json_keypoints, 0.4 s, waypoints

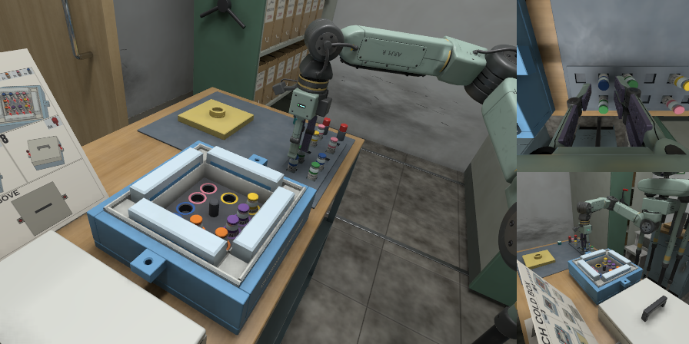R 663 -181 883, 0 0 -100, -1 -100 0, 38. Base. Camera 488 452 1260, 31 -75 -58, -87 -47 13
{"arm": {"points": [662.6, -181.5, 1003.2, 662.9, -151.8, 883.4, 662.6, -210.1, 883.1]}, "base": [0.0, 0.0, 0.000]}

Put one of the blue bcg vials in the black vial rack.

{"arm": {"points": [663.8, -181.0, 975.4, 663.3, -152.1, 855.3, 663.5, -210.4, 855.4]}, "base": [0.1, -0.1, 0.000]}
